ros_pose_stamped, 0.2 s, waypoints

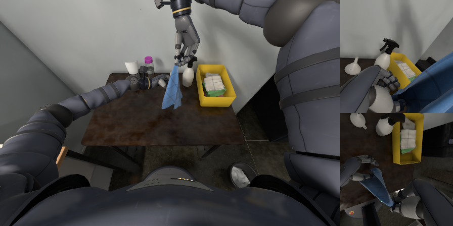R 523 -31 1037, -67 28 -69, 35 -70 -62, 0, tips 15 42 126, 22 51 126, 4 49 127, -13 47 121, -27 49 109. L 578 -28 852, -28 -87 -41, -95 31 0, 28, tips 15 -26 124, 21 -69 125, 4 -69 125, -13 -70 121, -28 -72 109. Base. Head 0 57. Camera 120 0 1301, 54 0 -84, 0 -100 0
right_pose: {position: {x: 0.5234, y: -0.0314, z: 1.0370}, orientation: {x: -0.873, y: -0.287, z: 0.300, w: 0.257}}
right_gripper: {position: 0.0000}
right_thumb: {thumb_x: 0.0153, thumb_y: 0.0421, thumb_z: 0.1258}
right_index: {index_x: 0.0220, index_y: 0.0514, index_z: 0.1260}
right_middle: {middle_x: 0.0040, middle_y: 0.0487, middle_z: 0.1265}
right_ring: {ring_x: -0.0129, ring_y: 0.0468, ring_z: 0.1211}
right_little: {little_x: -0.0274, little_y: 0.0487, little_z: 0.1092}
left_pose: {position: {x: 0.5776, y: -0.0283, z: 0.8523}, orientation: {x: 0.495, y: -0.678, z: 0.321, w: 0.439}}
left_gripper: {position: 0.0283}
left_thumb: {thumb_x: 0.0152, thumb_y: -0.0258, thumb_z: 0.1243}
left_index: {index_x: 0.0207, index_y: -0.0690, index_z: 0.1253}
left_middle: {middle_x: 0.0038, middle_y: -0.0692, middle_z: 0.1254}
left_ring: {ring_x: -0.0128, ring_y: -0.0697, ring_z: 0.1213}
left_little: {little_x: -0.0277, little_y: -0.0719, little_z: 0.1094}
base: {forward: 0.0000, left: 0.0000, turn_left: 0.000}
head: {pan: 0.002, tilt: 1.001}

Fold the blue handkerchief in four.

right_pose: {position: {x: 0.5234, y: -0.0313, z: 1.0370}, orientation: {x: -0.873, y: -0.287, z: 0.300, w: 0.256}}
right_thumb: {thumb_x: 0.0168, thumb_y: 0.0597, thumb_z: 0.1200}
right_index: {index_x: 0.0201, index_y: 0.0404, index_z: 0.1220}
right_middle: {middle_x: 0.0048, middle_y: 0.0437, middle_z: 0.1238}
right_ring: {ring_x: -0.0128, ring_y: 0.0467, ring_z: 0.1211}
right_little: {little_x: -0.0271, little_y: 0.0493, little_z: 0.1092}
left_pose: {position: {x: 0.5776, y: -0.0284, z: 0.8522}, orientation: {x: 0.494, y: -0.678, z: 0.321, w: 0.439}}
left_gripper: {position: 0.0216}
left_thumb: {thumb_x: 0.0152, thumb_y: -0.0293, thumb_z: 0.1243}
left_index: {index_x: 0.0207, index_y: -0.0650, index_z: 0.1253}
left_middle: {middle_x: 0.0038, middle_y: -0.0648, middle_z: 0.1254}
left_ring: {ring_x: -0.0128, ring_y: -0.0657, ring_z: 0.1213}
left_little: {little_x: -0.0277, little_y: -0.0674, little_z: 0.1094}
